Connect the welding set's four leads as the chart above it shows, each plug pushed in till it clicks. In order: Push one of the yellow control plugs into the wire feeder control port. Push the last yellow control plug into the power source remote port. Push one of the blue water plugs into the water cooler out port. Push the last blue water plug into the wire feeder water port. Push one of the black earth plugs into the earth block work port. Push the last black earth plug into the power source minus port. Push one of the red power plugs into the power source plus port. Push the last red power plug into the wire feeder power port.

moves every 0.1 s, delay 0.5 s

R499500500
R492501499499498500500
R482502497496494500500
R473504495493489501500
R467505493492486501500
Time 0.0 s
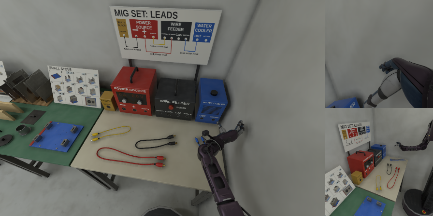C548 R580632346534515593589462474081t513490603i518589604m503589605r489590602l476588586e553627246 E507548

R463506493491485501500
R461506494490484501500
R462505495490484501500
R461506495490484501500
R461507495490484501500e505499491
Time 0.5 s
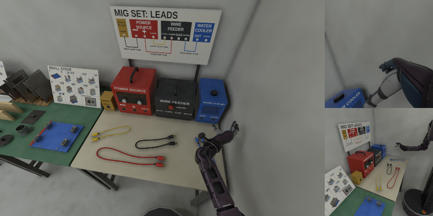C548 R570634344520523595592462490081t513490603i518589604m503590605r489590602l476588586e552628240 E507548

R459508495490483501500e507499495
R458507496490483501500e506499498
R458505497490483501500e505499502
R460505497489484501500e506498505
R462507496489484501500e508498507
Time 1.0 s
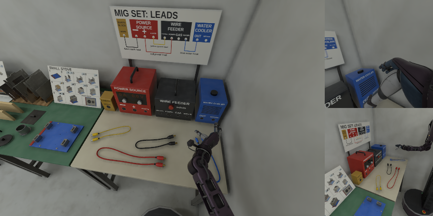C548 R548638341492541591591465523081t513490603i518589604m503590605r489590602l476588586e553628233 E507548

R462508495490484502500e508498510
R461507496490484502500
R460507497489483501500
R460507499490483501500
R462507499490484501500
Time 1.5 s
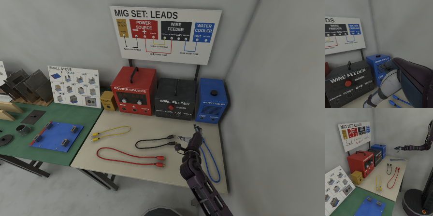C548 R526642339466557575579475555081t513490603i518589604m503590605r489590602l476588586e555628234 E507548

R463507498490485501500e503496525
R466507497491486501500
R471506498492488501500
R481503498495492501500
R491500499
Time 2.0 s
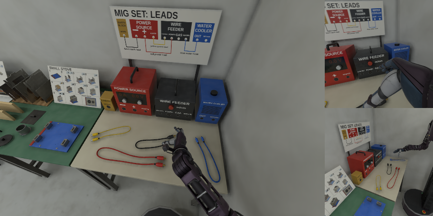C548 R504646336445567550560489580081t513490603i518589604m503590605r489590602l476588586e557627243 E507548

hold
hold
hold
B501503500
B502509500
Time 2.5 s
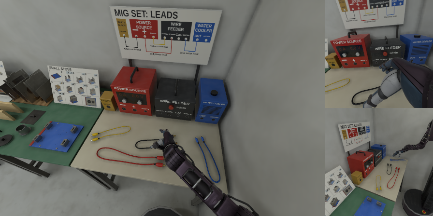C548 R492649334437571532545500589081t513490603i518589604m503590605r489590602l476588586e556625251 E507548

B505518500
B508528500
B510536500
B511543500
B513550500
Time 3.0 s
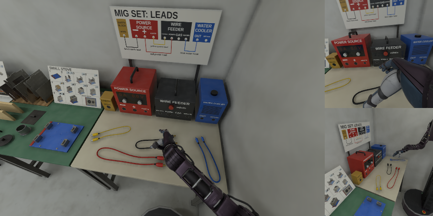C548 R491649335437571532545500589081t513490603i518589604m503590605r489590602l476588586e555625251 E507548

B515557500
B516560500
R498501501 B517563500
B518566499
B518567499
